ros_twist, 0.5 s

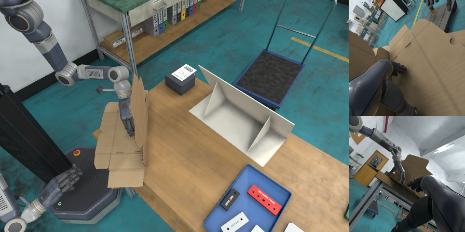R 233 -235 808, 58 62 -52, 36 38 85, 96, tips 15 -12 123, 22 106 124, 4 107 125, -13 107 122, -28 104 102. L 446 17 864, 19 0 -98, -14 99 -2, 96, tips 14 13 123, 21 -106 124, 4 -106 125, -13 -107 122, -28 -104 102. Base. Camera 667 -589 1708, -2 61 -79, 100 3 0

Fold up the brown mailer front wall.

right_twist: {linear: {x: 0.031, y: 0.077, z: -0.110}, angular: {x: 0.07, y: -0.07, z: 0.28}}
right_gripper: {position: 0.096}
right_thumb: {thumb_x: 0.000, thumb_y: 0.000, thumb_z: 0.000}
right_index: {index_x: 0.000, index_y: 0.000, index_z: 0.000}
right_middle: {middle_x: 0.000, middle_y: 0.000, middle_z: 0.000}
right_ring: {ring_x: 0.000, ring_y: 0.000, ring_z: 0.000}
right_little: {little_x: 0.000, little_y: 0.000, little_z: 0.000}
left_twist: {linear: {x: 0.001, y: 0.000, z: 0.000}, angular: {x: 0.00, y: 0.00, z: 0.00}}
left_gripper: {position: 0.095}
left_thumb: {thumb_x: 0.004, thumb_y: -0.002, thumb_z: 0.001}
left_index: {index_x: 0.000, index_y: 0.000, index_z: 0.000}
left_middle: {middle_x: 0.000, middle_y: 0.000, middle_z: 0.000}
left_ring: {ring_x: 0.000, ring_y: 0.000, ring_z: 0.000}
left_little: {little_x: 0.000, little_y: 0.000, little_z: 0.000}
cmd_vel: {linear: {x: 0.000, y: 0.000}, angular: {z: 0.000}}
